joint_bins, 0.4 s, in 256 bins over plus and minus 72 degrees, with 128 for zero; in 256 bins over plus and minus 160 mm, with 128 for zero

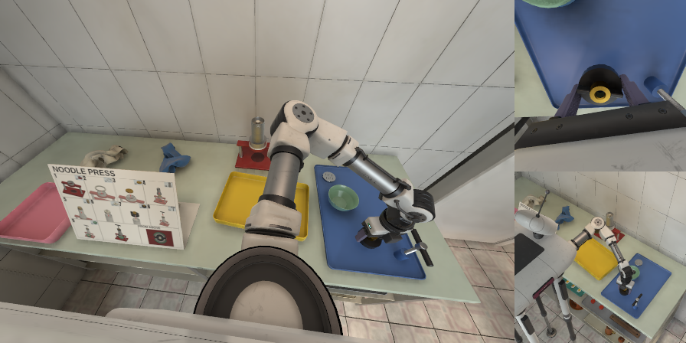R joints 1 102 110 115 -93 -67 -123, 492 -358 869, 0 0 -100, 17 -99 0, 69. Torso joints 686. Base. Camera 246 8 1473, 64 7 -77, 11 -99 0

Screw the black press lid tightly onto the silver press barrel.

108 135 124 133 121 128 116 145 128 128 128 128
